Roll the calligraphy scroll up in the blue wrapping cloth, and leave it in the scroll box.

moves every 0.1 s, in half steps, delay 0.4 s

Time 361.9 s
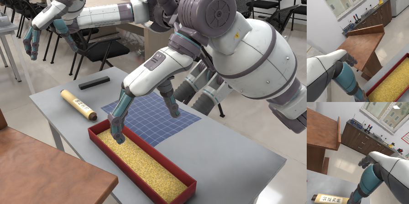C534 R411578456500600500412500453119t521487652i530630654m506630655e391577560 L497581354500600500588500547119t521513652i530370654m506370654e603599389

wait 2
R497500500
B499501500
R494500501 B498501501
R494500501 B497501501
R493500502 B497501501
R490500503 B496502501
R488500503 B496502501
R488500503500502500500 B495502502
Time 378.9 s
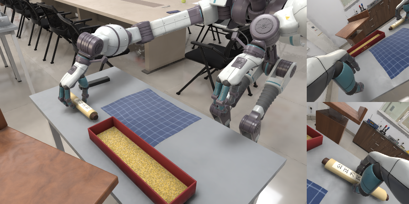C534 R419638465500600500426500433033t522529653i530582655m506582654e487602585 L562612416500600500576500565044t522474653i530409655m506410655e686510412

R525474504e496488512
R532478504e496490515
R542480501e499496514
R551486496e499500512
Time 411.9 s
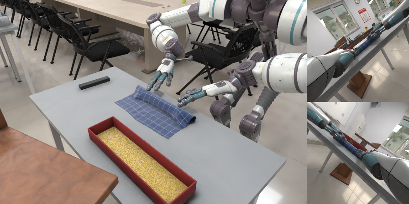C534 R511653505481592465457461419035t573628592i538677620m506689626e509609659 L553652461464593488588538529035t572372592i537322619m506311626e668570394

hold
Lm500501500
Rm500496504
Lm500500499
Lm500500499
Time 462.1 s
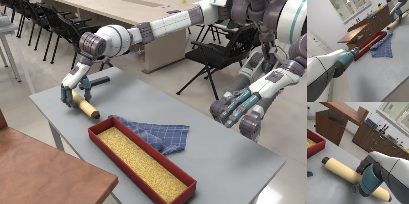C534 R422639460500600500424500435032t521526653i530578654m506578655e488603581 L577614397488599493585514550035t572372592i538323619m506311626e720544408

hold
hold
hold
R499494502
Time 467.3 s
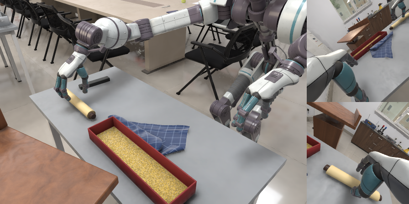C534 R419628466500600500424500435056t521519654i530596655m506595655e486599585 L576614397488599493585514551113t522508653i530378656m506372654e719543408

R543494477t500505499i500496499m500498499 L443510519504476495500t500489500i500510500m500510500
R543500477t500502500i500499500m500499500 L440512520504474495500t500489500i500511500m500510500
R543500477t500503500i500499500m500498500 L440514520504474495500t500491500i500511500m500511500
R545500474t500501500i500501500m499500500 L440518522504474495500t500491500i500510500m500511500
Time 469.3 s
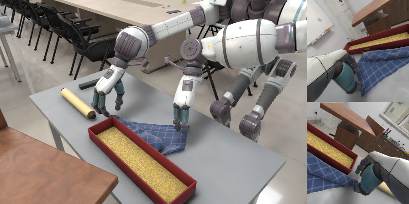C534 R459634440500600500424500435034t522531653i530585654m506586655e490605570 L524634419501600500522500598038t521471653i530413655m506413655e631547403

hold
hold
R501510498 L500508497
R502518497 L499518494
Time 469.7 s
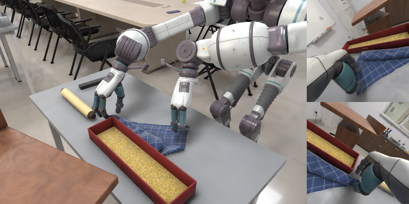C534 R459635440500600500424500435034t522531653i530585654m506586655e491606570 L523635420500600500520500598038t521471653i530413655m506413655e630547404

R501522498 L499524494e497518498
R500520500 L500522497e500518497
R500518503 L500516500e500516497
R499508502 L498508499
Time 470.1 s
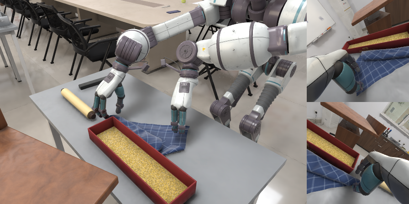C534 R460637440500600500424500435034t522531653i530585654m506586655e491606570 L523636420500600500520500598038t521471653i530413655m506413655e630547404

R502512501 L502512501
R500506500 L500506500
R500506500 L500506500
R500504500t500499500 L500506500
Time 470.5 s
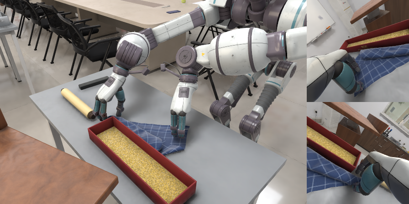C534 R459641440500600500424500435034t522531653i530585654m506586655e491608570 L523641419500600500520500598038t521471653i530413655m506413655e630550403

hold
hold
Rt500501500m500498499 Lt500497500i500501500m500502500
Rt500504500i500496500m500494500 Lt500494500i500505500m500505500
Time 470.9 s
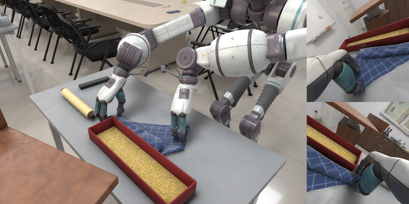C534 R460642440500600500424500435033t522532653i530585654m506586655e491609570 L523642419500600500520500598038t521471653i530413655m506413655e630551403

Rm500495500 Lm500505500
Rt500504500i500496500m500495500 Lt500494500i500505500m500506500
Rt500504500i500496500m500495500 Lt501494500i500505500m500506500
Rt500504500i500496500m500495500 Lt501494500i500505500m500506500
R498506499t500505500i500496500m500495500 Lt500493500i500505500m500506500
Rt500505500i500496500m500495500 Lt500492499i500505500m500506500
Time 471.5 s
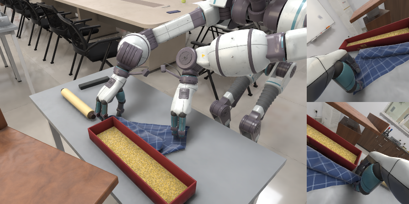C534 R460642440500600500424500435027t522534653i530582654m506580654e491609570 L523642419500600500521500598030t521468654i530418655m506418655e630552403

Rt500506500i500496500m500495500 Lt500492499i500505500m500506500
Rt500507499i500496500m500495500 Lt500492499i500505500m500506500
Rt500507499i500496500m500495500 Li500505500m500506500
Rt500507499i500496500m500495500 Lt500494500i500506500m500506500
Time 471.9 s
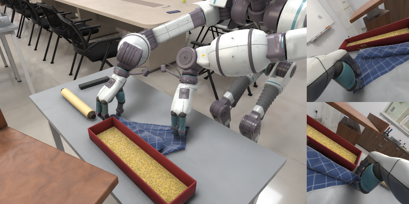C534 R460641440500600500424500435018t522537654i530576654m506573655e491609570 L523641419500600500521500598017t521463654i530425655m506427655e630552403

Rt500505500i500496500m500495500 Lt500494500i500506500m500506500
Rt500505500i500495500m500494500 Lt500494500i500506500m500505500
Rt500505500i500495500m500495500 Lt500492499i500506499
Rt500506500i500495500 Lt500492499i500505499m500502499
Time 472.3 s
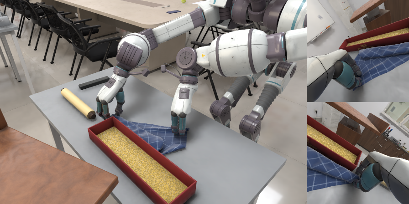C534 R460642440500600500424500435007t521542653i530572654m506568655e491609570 L523642419500600500520500598004t521457653i530430655m506433655e630552403

Rt500507500i500495500 Lt500491499
Rt500508499i500495499 Lt501490497i500506498m500503498
Rt500509498m500498499 Lt502479493i499514495m500506497
Rt502520493i499489496m501494497 Lt503470487i499521491m501509495
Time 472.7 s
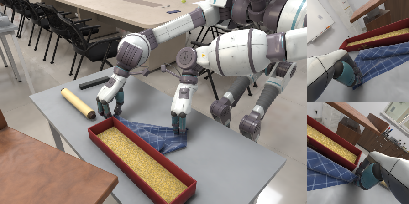C534 R460641440500600500424500435000t521546654i530566655m506561655e491609570 L523641419500600500520500598000t521453654i530436655m506439655e630551403

Rt503529488i498482493m501491495 Lt504467486i498522490m501509495
Rt503532486i498480491m501490494
hold
R498506499
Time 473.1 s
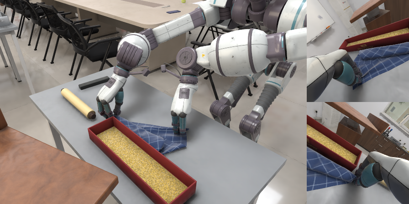C534 R460641440500600500424500435000t521548655i530564655m505561655e491609570 L523641419500600500521500598000t521452655i529436655m506440654e630551403

Ri494483492
Ri493485493
hold
hold
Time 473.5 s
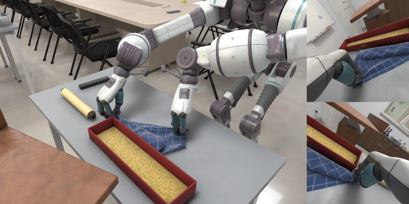C534 R460642440500600500424500435000t521551654i535561654m505560654e491609570 L523641419500600500520500598000t521452654i532438655m506441654e630551403

Ri500481492
hold
Ri501480491
hold
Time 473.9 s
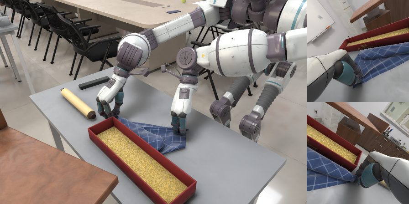C534 R460642440500600500424500435000t518552653i527564655m505561655e491609570 L523641419500600500521500598000t521451654i533438655m506441654e630551403

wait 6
R500498500 L500500500
R502490501 L502492501
R502482504 L503482502500502500500
R502478507 L505476504
R501474508 L502476504500502500500
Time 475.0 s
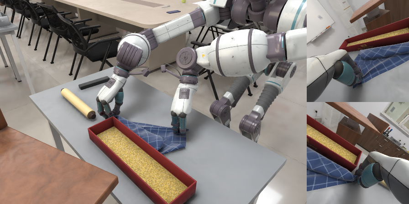C534 R460642440500600500424500435000t519551653i531563655m505562655e491609570 L523641419500600500521500598000t521451654i533438655m506441654e630551403

R501474508 L500476503e506492499
R502472507 L500474500500504497500e508492499
R505470506500502500500e495484504 L500472500500506497500
R506470509e495482506 L499468502500506500500
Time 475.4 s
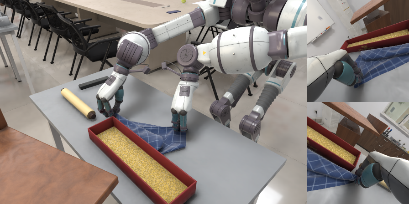C534 R460638441500600500424500435000t519551653i531563655m505562655e491608571 L524638420500600500522500598000t521451654i533438655m506441654e631549403

R505464514500502500500 L497464500500508503500
R505468519501504498500 L497468498500510500500
R505466519 L495466496500512500500
R504464521500504500500 L492464497500514500500e517488498
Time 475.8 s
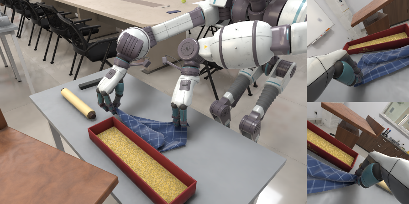C534 R461633443500600500424500436000t519551653i531563655m505562655e490606572 L524633420501600500524500597000t521451654i533438655m506441654e632547403

R507464520500506500500 L494464495500514500500e518492496
R506476512 L496476495500510500500
R502490504
L500504500
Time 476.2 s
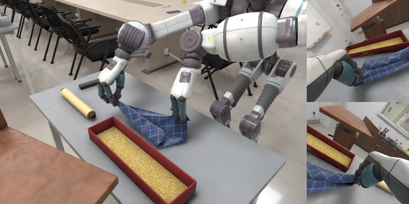C534 R462624447500600500422500437000t519551653i531563655m505562655e488602575 L523624420500600500532500595000t521451654i533438655m506441654e636542403

hold
hold
hold
hold
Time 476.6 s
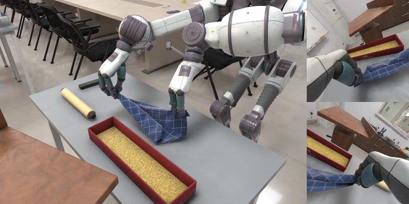C534 R463620449500600500421500439000t519551653i531563655m505562655e488601576 L522620419500600499538500593000t521451654i533438655m506441654e638542402

hold
R500500500
hold
hold
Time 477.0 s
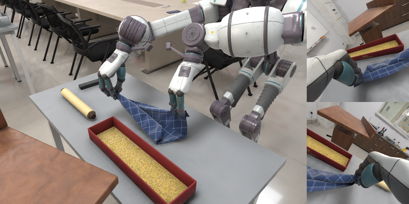C534 R463620449500600500421500439000t519551653i531563655m505562655e488601576 L522620419500600499538500593000t521451654i533438655m506441654e637542402

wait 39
R503482510500502500500 L497484498500508500500
R504466518500506500500 L493466492500514500500
R503456522500506500500 L492458491500516500500
R501458518500506500500 L492460494500518500500
R498460513500506500500e493474502 L490460493500518500500
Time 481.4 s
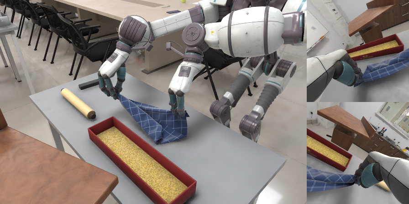C534 R463619450500600500420500440000t519551653i531563655m505562655e488600576 L521619419500600500540500592000t521451654i533438655m506441654e638541402

R496462509501506498500 L487458490502516501500
R496460509501504498500 L487458490502514501500
R496458509500504500500 L484458491500512500500e507492500
R496458509502506501500 L483458489500512500500
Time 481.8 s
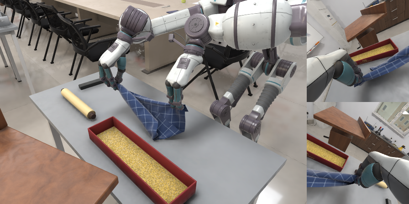C534 R463610454500600499417499444000t519551653i531563655m505562655e486596578 L519610417501600499551500586000t521451654i533438655m506441654e641538402

R496460509502506501500 L481460488500514500500
R495460506500504500500 L480460487500514500500
R495462506500504500500 L480462487500512500500
R495462506500504500500 L480462487500510503500
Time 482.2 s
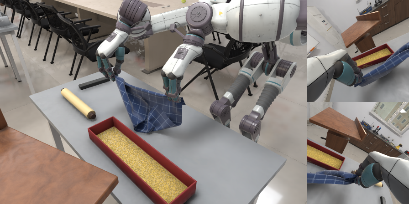C534 R462601456500600500415500447000t519551653i531564655m505562655e486592577 L516601415501600500560500580000t521451654i533438655m506441654e643535403

R495462506500504500500 L480464487500510503500
R495464504500504500500e498474493 L480466487500510500500e493498502
R496468502500504500500 L478468486500510500500
R497470500500504500500 L480472487500508500500
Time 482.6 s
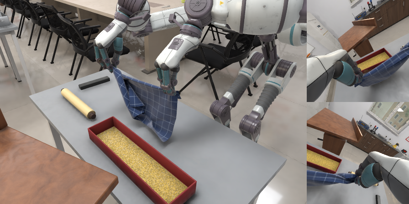C534 R461593457500600500414500450000t520551653i531564655m505562655e485588575 L512593412500600500567500574000t521451654i533438655m506440654e642533404

R498472499500504500500 L480472487499506502500
R495474496502504501500 L480474487499506502500
R492476497502504501500 L481476485500506500500
R489478494 L482476484
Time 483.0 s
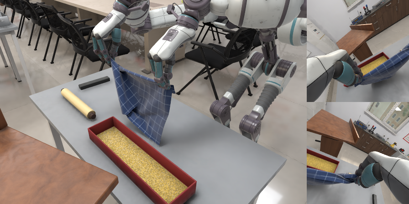C534 R460586458500600500412500452000t520551653i531564655m505562655e485583574 L507586409501600500572500569000t521451654i533438655m506440654e640532405

R488480493500502500500 L481478485500502500500
R486482492 L484482488499504502500
R485484493500502500500 L485484486
R488486493 L487486488500502500500
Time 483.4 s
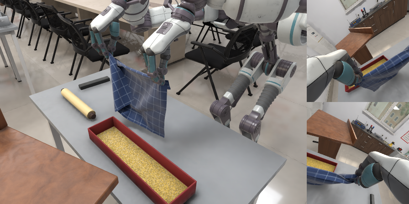C534 R459581457500600500411500454000t520551653i531564655m505562655e485581572 L504581406500600500574500567000t521451654i533438655m506440654e638530406

R490488493499502502500 L487488490500502500500
R495494496
hold
R500500500500500500500
